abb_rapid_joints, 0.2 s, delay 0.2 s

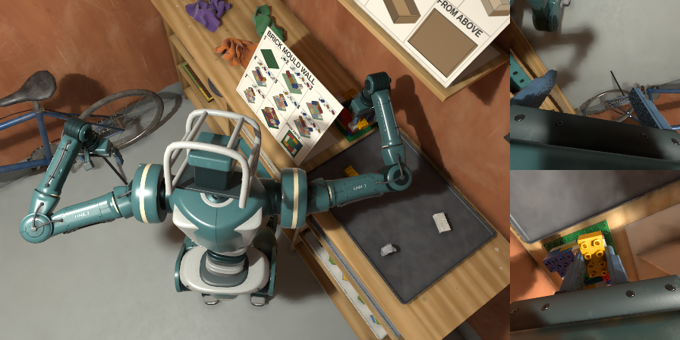R joints 76 78 -54 96 90 -113 -10, 402 -467 113, 0 1 -100, -44 90 1, 31. L joints 90 115 -62 135 110 -109 23, 200 424 118, 0 0 -100, 0 100 0, 110. Torso joints 258. Base. Camera -377 -117 1320, 42 2 -91, 4 -100 0
T_ROB_R: MoveAbsJ [76.1,78.0,-53.7,95.5,89.9,-112.6,-9.7], vmax, fine, tool0;
T_ROB_R: g_MoveTo 30.6;
T_ROB_L: MoveAbsJ [89.7,115.5,-62.5,135.1,110.0,-108.5,22.9], vmax, fine, tool0;
T_ROB_L: g_MoveTo 110.0;
Set_torso [257.9];
Set_base [0.0,0.0,0.0];

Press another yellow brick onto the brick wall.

T_ROB_R: MoveAbsJ [86.3,63.2,-64.7,84.9,86.8,-111.3,-11.1], vmax, fine, tool0;
T_ROB_R: g_MoveTo 22.7;
T_ROB_L: MoveAbsJ [89.7,115.6,-62.6,135.2,110.0,-108.4,22.9], vmax, fine, tool0;
